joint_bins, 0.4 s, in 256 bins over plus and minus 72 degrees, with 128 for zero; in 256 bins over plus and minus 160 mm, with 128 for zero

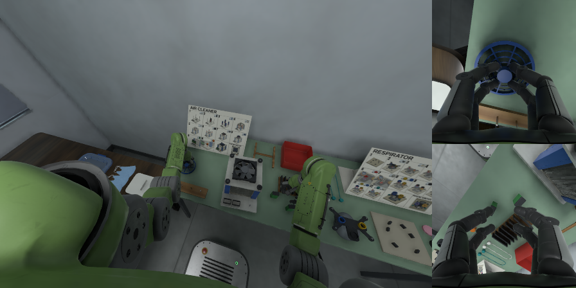R joints 7 -17 50 77 124 143 71, 453 -244 170, 0 0 -100, 69 72 0, 35, tips 18 -26 147, 18 25 146, -18 25 146, -18 -25 146. L joints 20 20 14 49 150 99 -120, 530 359 23, 0 0 -100, 34 -94 0, 15, tips 18 16 147, 18 -15 147, -18 -17 147, -18 15 147. Torso joints 843. Base. Head 17 52. Camera 105 23 883, 59 18 -79, 30 -96 0

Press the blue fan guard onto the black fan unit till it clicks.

128 128 128 128 128 128 128 70 128 128 128 128 128 128 128 128 128 128 128 128 128 126 130 130 126 132 126 0 128 123 128 128 133 128 128 132 128 128 126 128 128 128 128 128 128 128
